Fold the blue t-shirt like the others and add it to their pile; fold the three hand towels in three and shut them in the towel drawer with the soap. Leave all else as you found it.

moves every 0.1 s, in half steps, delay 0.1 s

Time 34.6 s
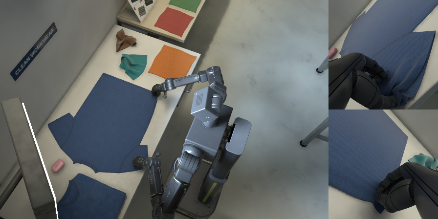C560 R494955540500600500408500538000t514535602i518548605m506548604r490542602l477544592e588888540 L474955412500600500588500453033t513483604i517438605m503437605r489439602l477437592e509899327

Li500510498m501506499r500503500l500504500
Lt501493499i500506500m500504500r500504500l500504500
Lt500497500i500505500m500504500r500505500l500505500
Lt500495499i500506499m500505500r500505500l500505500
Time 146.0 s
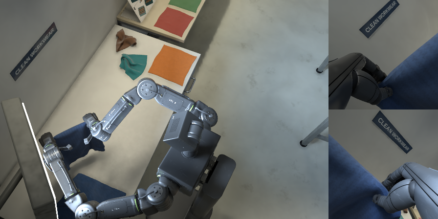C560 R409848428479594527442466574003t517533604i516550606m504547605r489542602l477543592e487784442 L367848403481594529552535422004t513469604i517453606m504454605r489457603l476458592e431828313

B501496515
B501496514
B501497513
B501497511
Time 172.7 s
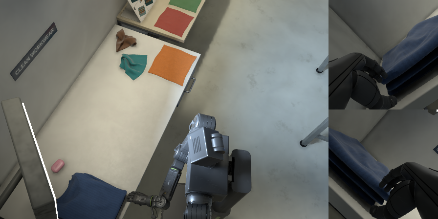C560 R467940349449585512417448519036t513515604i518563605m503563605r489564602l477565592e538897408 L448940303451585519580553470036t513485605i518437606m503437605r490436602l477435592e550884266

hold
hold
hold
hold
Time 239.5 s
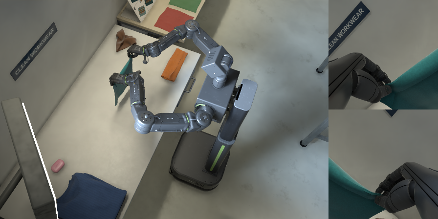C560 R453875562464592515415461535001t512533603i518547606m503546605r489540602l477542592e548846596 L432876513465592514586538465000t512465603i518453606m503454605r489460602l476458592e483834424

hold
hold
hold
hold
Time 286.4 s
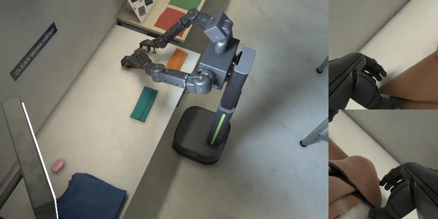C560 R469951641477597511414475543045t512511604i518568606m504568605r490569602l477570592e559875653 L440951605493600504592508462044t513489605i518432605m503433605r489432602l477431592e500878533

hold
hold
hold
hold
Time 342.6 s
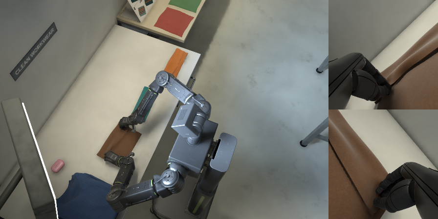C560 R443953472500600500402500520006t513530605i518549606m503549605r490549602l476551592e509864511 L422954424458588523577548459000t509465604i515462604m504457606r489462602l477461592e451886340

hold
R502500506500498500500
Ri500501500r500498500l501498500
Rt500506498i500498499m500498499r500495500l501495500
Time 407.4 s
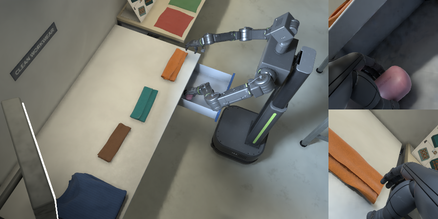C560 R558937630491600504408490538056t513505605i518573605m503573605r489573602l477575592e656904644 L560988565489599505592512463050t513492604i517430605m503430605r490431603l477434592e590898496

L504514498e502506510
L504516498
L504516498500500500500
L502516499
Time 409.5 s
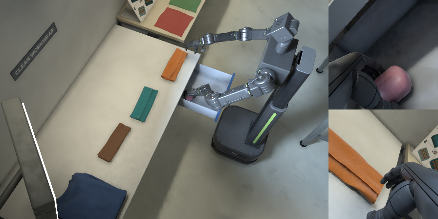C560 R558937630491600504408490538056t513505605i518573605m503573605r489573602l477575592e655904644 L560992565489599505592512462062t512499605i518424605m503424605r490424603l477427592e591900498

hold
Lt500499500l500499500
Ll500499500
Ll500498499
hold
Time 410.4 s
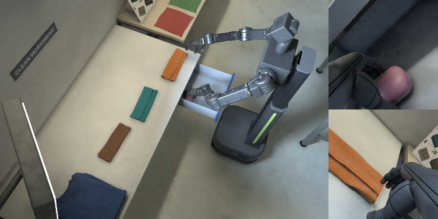C560 R558937630491600504408490538056t513505605i518573605m503573605r489573602l477575592e655904644 L560991565489599505592512462068t512501605i518421605m503421605r490420603l478422590e591900498

L508438494
L520422490e476458462
L531412487e476454458
L541408483e478454457
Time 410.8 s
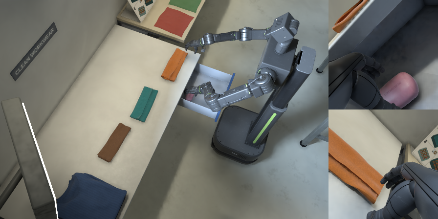C560 R558937630491600504408490538056t513505605i518573605m503573605r489573602l477575592e655904644 L562982564489599505592512462068t512501605i518421605m503421605r490420603l478422590e589896493

L541406485e483456457
L533398491e481452464
L520388496499500498500e479444470
L507382501
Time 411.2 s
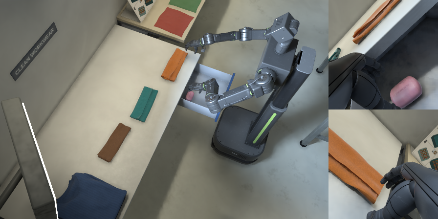C560 R558937630491600504408490538056t513505605i518573605m503573605r489573602l477575592e655904644 L567967562489599505592512462068t512501605i518421605m503421605r490420603l478422590e585889486

L496382506498500496500
L490398508
L485414511
L476436514e485460506
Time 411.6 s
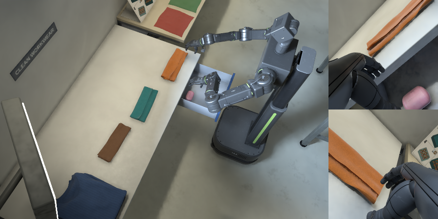C560 R558937630491600504408490538056t513505605i518573605m503573605r489573602l477575592e655904644 L566949563490599505592511462068t512501605i518421605m503421605r490420603l478422590e582880482

L464450519
L446464526
L429470533
L411474541
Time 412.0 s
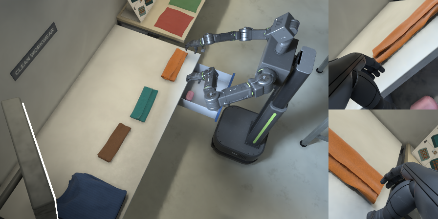C560 R558937630491600504408490538056t513505605i518573605m503573605r489573602l477575592e655904644 L560942566491599504592510462068t512501605i518421605m503421605r490420603l478422590e580875483

L399478544500500500500e486480549
L395480545e486482555
L399482544e487484559
L418484538
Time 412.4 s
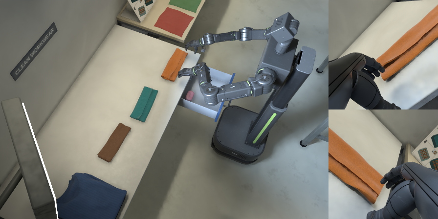C560 R558937630491600504408490538056t513505605i518573605m503573605r489573602l477575592e655904644 L545939573491600504592509462068t512501605i518421605m503421605r490420603l478422590e578871490

L442488526
L467492515
hold
hold
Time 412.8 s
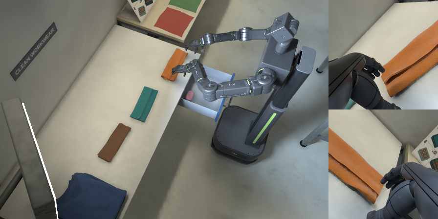C560 R558937630491600504408490538056t513505605i518573605m503573605r489573602l477575592e656904644 L535937577491600504592510462068t512501605i518421605m503421605r490420603l478422590e577870496

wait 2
R496500502t500503500i500498500m500497500r500497500l500498500 L496500500t500498500i500503500m500502500r500501499l499503501
R491504504501500502500t500508500i500492500m500492500r500491500l500492500 L490504502501500502500t500492500i500508500m500508500r500507499l499509501
R478508509502500506500t500507500m500492500r500492500l500492500 L476510504502500504500t500489500i500512500m500512500r500511500l499512501
R467516514503500507500t500510500i500496500m500498500l499496500 L464516506503500507500t500489500i500512500m500512500r500512500l500510500
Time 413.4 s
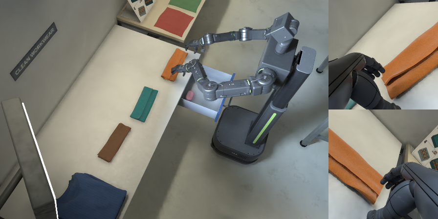C560 R557937630491600504408490538050t513508605i518571606m503570605r489570602l477572592e655904644 L534937578491599504592510462062t512498605i518424605m503423605r490422602l477427592e577870497

R457524516504500509500t500501500i500499500m500499500 L454526510504500509500t500489500i500510500m500511500r500511500l500502499
R453532517505500511500t500503500i500495500m500496500r500497500l500497500 L449534512503500512500t500497500i500505500m500505500r500505500l500502500
R454540514505500511500t500509498i500493499m500496499 L448542515503500512500t500497500i500503500m500504500r500504500
R457544516505500513500t502524494i499487498m500493499 L450542516505500513500t500501500m500501500
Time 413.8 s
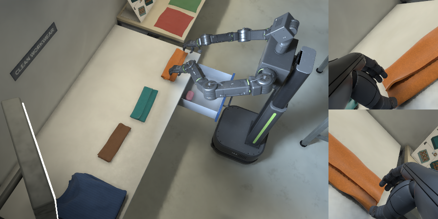C560 R551941632487599505408486538039t513514605i518565606m503566605r489565602l477567592e652904641 L527941579487599506592514462036t512486605i517437605m503437605r490436602l477435592e578873501

R462546513505500511500t499500500i500499500m500500501 L457544516505498511500t500494499i500504499m500502499
R470544510t499493502i500503501m500500501 L464540513t500498500i500501500m501500500
R479536506502500506500 L476534510502500506500t500496500i500502500m500501500
R486526503t500495501 L485526506t500500501i500499500m500499500e510514530
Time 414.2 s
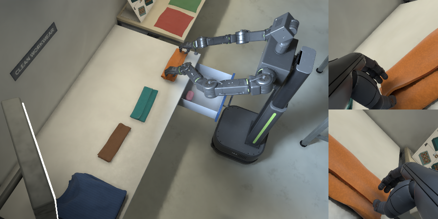C560 R544948635482598508409480537026t512522604i517559605m503562605r489563602l477564592e648904636 L519948582482598507591520463031t513483604i517440605m503439605r490438602l477437592e580879508

R493514503 L494514502502500504500t500499500i500499500
L498506501t500501500
hold
hold
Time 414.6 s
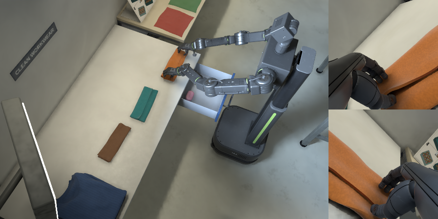C560 R542952636480598508410479537032t512517605i518561606m503562605r489563602l477564592e647904634 L517952583480598508590522463032t513483605i517439605m503438605r490438602l477437592e581881511

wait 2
R502500499
hold
L502500499
R502500499 Lt500500499
R502502499t501499499
L502500499
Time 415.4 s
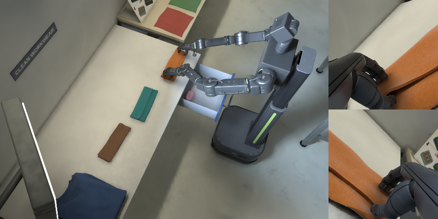C560 R542952636480598508410479537032t512517605i518561606m503562605r489563602l477564592e647904634 L517952583480598508590522463032t513483604i517439605m503438605r490438602l477437592e581881511

R502500499 L502502499
Lr500502500l500501500
Lt500494500i500503500m500502500r500506500l500505500
Lt501487498i500507499m500503499
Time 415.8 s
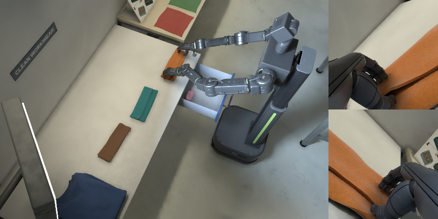C560 R542952636480598508410479537033t513517604i518561606m503562605r489563602l477564592e647904634 L517952583480598508590522463032t513483604i517439605m503438605r490439602l477437592e581881511

Rt501500501 Lt501484497i500508498m500504499
Lt501491498i500506499m500504499r499503500l500504500
Lt500499500i500502500m500503500r499503500l500504500
Lt500504502i500500501r500504500l500504500
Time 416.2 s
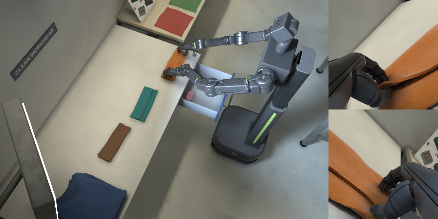C560 R542952636480598508410479537032t513517604i518561606m503562605r489563602l477564592e646904634 L517952583480598508590522463012t514469602i517447604m503442604r489444602l477443592e581881511

Lt499505502i500499501m500501501
Lr500503500l500502500
Rt500499500 Lm500502500l500502500
Lr500502500l500502500
Lt500496499i500503499m500503499
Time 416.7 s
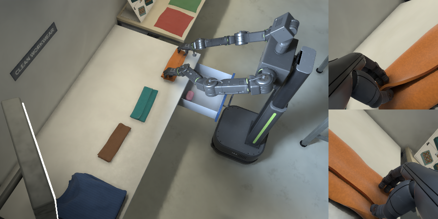C560 R542952636480598508410479537032t513517604i518561606m503562605r489563602l477564592e647904634 L517952583480598508590522463016t513474603i517446605m503444605r489449602l477447592e581881511

L502500499t501489497i500507498m500504499l500501500
R502500499 Lt502483494i500510497m500505499r500501500
Lm500505499r500501500l500501500
L502502499t501490496i500506498m500504499r500502500l500502500
R502500499 Li499507498r500502500
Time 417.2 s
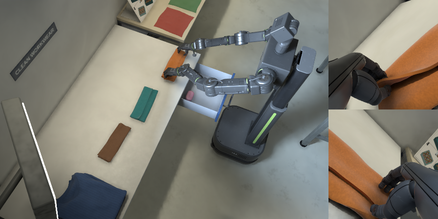C560 R542952636480598508410479537033t513517604i518561606m503562605r489563602l477564592e646904634 L517953583480598508590522463003t514465601i518451604m503449604r490450602l477448592e581881511

L502502499t501490496m500503499r500502500l500502500
L502502499t501489496i499508498m500503499r500502500l500502500
hold
R502502499 Li500509497m500504499
Lt501488495i500510497r500502500l500502500
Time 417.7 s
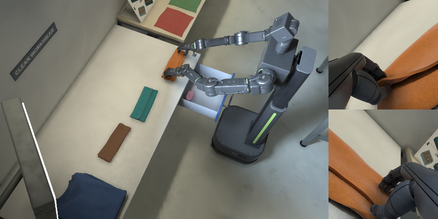C560 R542952636480598508410479537032t513517604i518561606m503562605r489563602l477564592e646904634 L517953583480598508590522463002t513465602i517451604m503451604r490453602l477452592e581882512

R502500499
L502502499t501487495m501504499
Lr500502500
L502500499i500510496l500501500
R502502499t500499501 Lt501486494i500511496m500504499
hold
R502500499
L502502499m500504498
Ll500501500
R500502500 L502500499r500501500
Rt500499500
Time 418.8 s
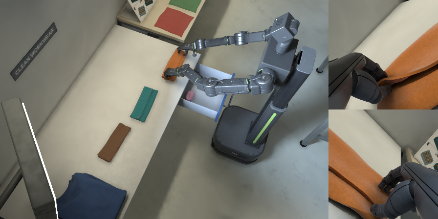C560 R542952636480598508410479537032t512517605i518561606m503562605r489563602l477564592e646904634 L517953583480598508590522463001t514465602i518451605m503452604r489456603l476455592e581882512

R502500499 L502500499
Rt501499499
hold
hold
Rt501498500
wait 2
Rt500501501i500496500m500496500r500497500l500497500
Rt500504501i500494500m500495500r500495500l500496500
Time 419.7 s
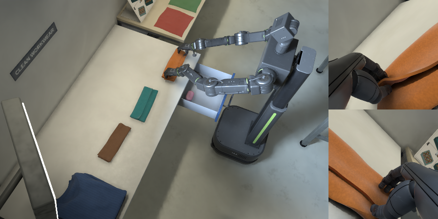C560 R542952636480598508410479537032t513517604i518561606m503562605r489563602l477564592e646904634 L517953583480598508590522463001t514465602i518451605m503452604r489456603l476455592e581882512

Rt500504500i500494500m500495500l500496500
R500502500t500505500m500495500r500496500l500496500
Rt500506499i500496499m500498499r500493500l500492500
R500500500t501513497i500493498m500497499r500493500l500492500
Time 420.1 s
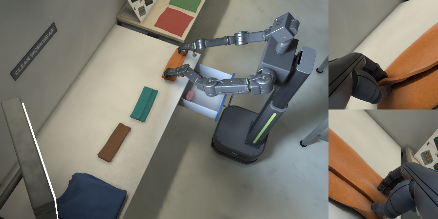C560 R542952636480598508410479537023t513521605i518555606m503557605r489558602l477560592e646904634 L517953583480598508590522463001t514465602i518451605m503452604r489456603l476455592e581882512

Rt502520493i500489496m500495498r500494500l500494500
hold
Rt501509497i500494498r500497500l500498500
R502500499t500503500i499497500m500499500
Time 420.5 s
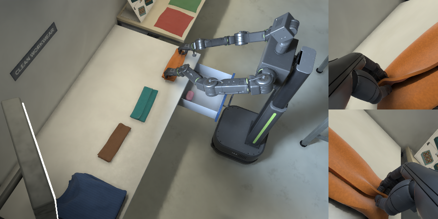C560 R542952636480598508410479537005t514534601i518549603m503552604r489550602l477552592e646904634 L517953583480598508590522463001t514465602i518451605m503452604r489456603l476455592e581882512

Rt500500501i499498500l500498500
R503502501t499499501i500498500r500498500l500498500
R503502501t500498501m500499501r500498500l500497500
Rt500498501r500498500
Rt499498501i500500501
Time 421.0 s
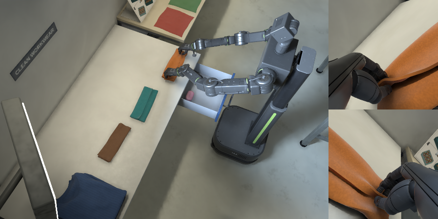C560 R542953636480598508410479537006t514531603i518548604m503551605r489547602l477548592e646904634 L517953583480598508590522463001t514465602i518451605m503452604r489456603l476455592e581882512

Rt499498500r500498500
R502502499t499498500i500499500l500499500
Rr500498500
R502500499
R502500499t500499501
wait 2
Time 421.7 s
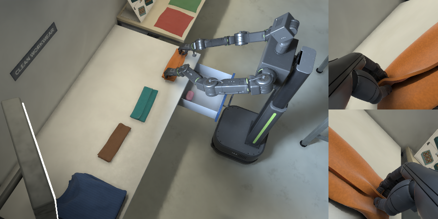C560 R542953636480598508410479537007t513529604i518548605m503551605r489545602l477547592e646904634 L517953583480598508590522463001t514465602i518451605m503452604r489456603l476455592e581882512

hold
Rl500499500
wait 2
Rt500501500i500499500m500499500
Rt500507498i500496499m500497500
Rt501514495i499492498m500495499
Rt502518492i499489496m501494498r500499500
R502502499r500498500l500499500
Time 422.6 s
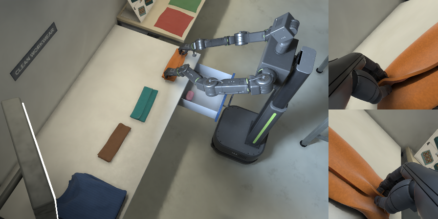C560 R542953636480598508410479537002t513533603i517547605m503548605r489544602l477546592e646904633 L517953583480598508590522463001t514465602i518451605m503452604r489456603l476455592e581882512

Rt502516493
Ri499489496m500496498
R502500499t502516493l500499500
hold
Ri500488495m500495498r501499500
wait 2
Rt502517493i499488496
R502500499
R502496499l500499500 L502496499
R500488500r500499500 L499488503
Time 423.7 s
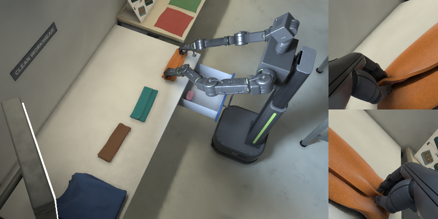C560 R542953636480598508410479537001t513533603i517547606m503546604r490542602l477544592e646904633 L517953583480598508590522463001t514465602i518451605m503452604r489456603l476455592e581882512

R496476502t502518492i500487495m500495498 L496476502
R494466502501500502500l500499500 L493464503
R494460500r500499500 L491454504
R496460500 L490454502
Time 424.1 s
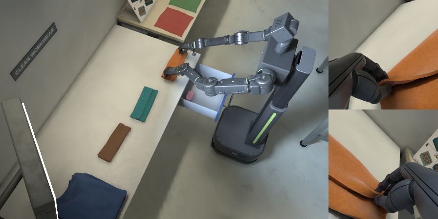C560 R541950636480598508410478537000t514533603i520546606m503545604r490541602l477543592e646904634 L516950584480598508590522463001t514465602i519451605m503452604r489456603l476455592e581880512

R496466500i497488495 L494464500
R498474501 L497474499
R498484501 L500486500
hold
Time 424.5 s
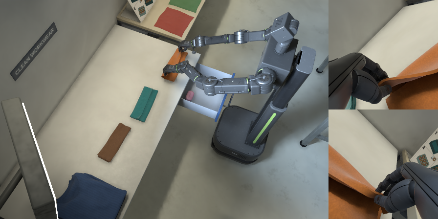C560 R540945636480598508410478537000t514534603i519546606m503545604r490541602l477542592e645902635 L514945584480598508590522463001t514465602i519451605m503452604r489456603l476455592e579877511

hold
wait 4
R504496498
hold
R504498498
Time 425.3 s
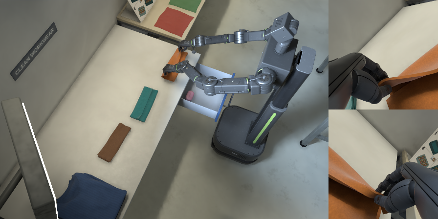C560 R540944636480598508410478537000t514534603i519546606m503545604r490541602l477542592e645902635 L514944584480598508590522463001t514465602i519451605m503452604r489456603l476455592e579877511

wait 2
R498496501 L500494500
R493492503 L498490501
R484484509 L492484501
R476474514 L490476502
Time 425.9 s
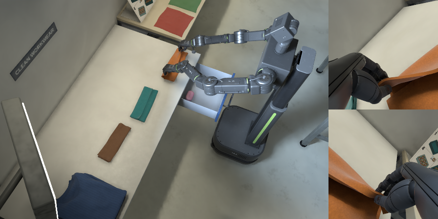C560 R539944636480598508410478537000t514534603i519546606m503545604r490541602l477542592e645902635 L514944584480598508590522463001t514465602i519451605m503452604r489456603l476455592e579877511

R474464515 L488468503
R477456514 L493460503
R490452506503500503500 L498454501502500504500e493474492
R501454497505500507500 L507456497503502507500
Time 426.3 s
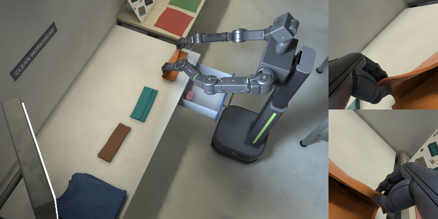C560 R535939639480598508410478537000t514534603i519546606m503545604r490541602l477542592e641898635 L512940585480598508590522463001t514465602i519451605m503452604r489456603l476455592e579875511

R520472490505500511500 L520472490505502511500
R535494486505500513500 L534494484505500513500
R544512482506500515500 L546512479505500513500
R549524482506500515500 L550524480505500513500
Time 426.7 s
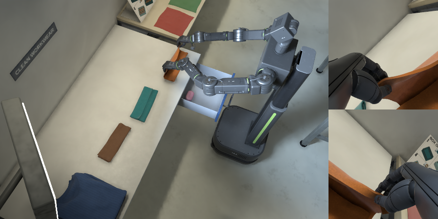C560 R536934638475596511411473536000t514534603i519546606m503545604r490541602l477542592e644900637 L514935584475596510589527463001t514465602i519451605m503452604r489456603l476455592e578872506

R544532482505500513500e548534506 L548532480507500512500
R541538483505500513500 L544538482507500512500
R535544486505500511500 L535544486507500512500m500504499
R530548488504500509500 L529548490505500511500
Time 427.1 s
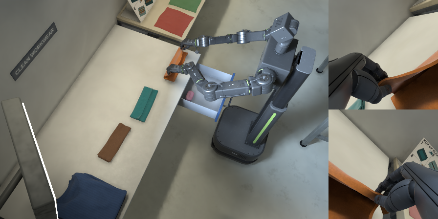C560 R543939635468594514413465536000t514534603i519546606m503545604r490541602l477542592e652906638 L521939581468594513587534464001t514465602i519451605m503452604r489456603l476455592e579877500

R524548490503498507500 L521548494t501486494e514536503
R519544492502498506500 L516542496502500506500i498512496e511526506
R513534495 L511532495t501485494r500501500
R509524496501500502500 L506522498502500504500m501504498
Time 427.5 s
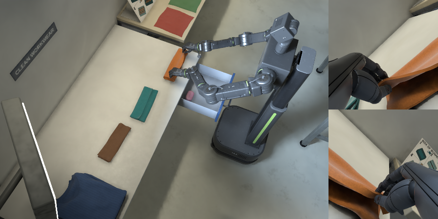C560 R547946634464592515415461534000t514534603i519546606m503545604r490541602l477542592e657910637 L524947580464592515585539465001t514465602i518451605m503452605r489456603l476455592e581883499

R506512498 L504512498m501505498l500501500
R504506498 Lt502484493i500513495r500501499
R502502499 Lm500505498
Lr500501500
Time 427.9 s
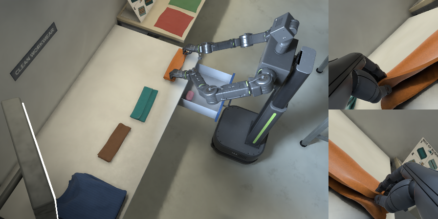C560 R548949633463592516415460534000t514534603i519546606m503545604r490541602l477542592e658911636 L525950579462591516585541465001t513465603i517451606m504453605r489457602l476456592e582885499

hold
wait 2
Rt501513495i498491497m501500500r499503500l499503501 Lt501489495i499510497m500502499r500497500l500497500
Rt500497500i499505500m501511502r499511501l497512502 Lt499504500i499497499m500491500r500488501l498489501
Rt499480502i499519500m500521502r499526501l498524501 Lt499521502i500484500m500482501r500479501l500477501
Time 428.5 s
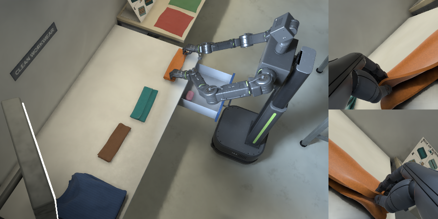C560 R547949633463592516415460534000t513534603i518547606m503545604r490541602l477543592e658911636 L525950579462591516585541465001t514465603i518451606m504453605r489458602l476456592e582885500

Rt500475501i500520499r500522500l500522500 Lt499525502i500480500r500479500l500480500
Rt500478500i500518499m500515499r501513499 Lt499522501i500483500m500486500l501486499
Rt500489499m500507499r501508499l502507498 Lt500511500r500491499l501492498
Rt500497500i500503500l501505498 Lt500504500r500495499l501495499
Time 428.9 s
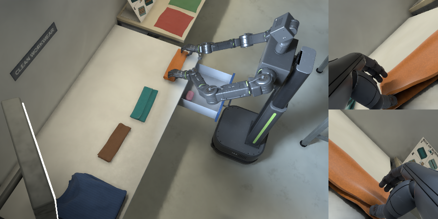C560 R547949633463592516415460534042t513512605i518566605m503566606r489565603l476567593e658911636 L525950579462591516585541465041t513487605i518433606m504435606r489435603l476433593e582885500

Lt500501500
hold
hold
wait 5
R506492498 L506492498499500498500
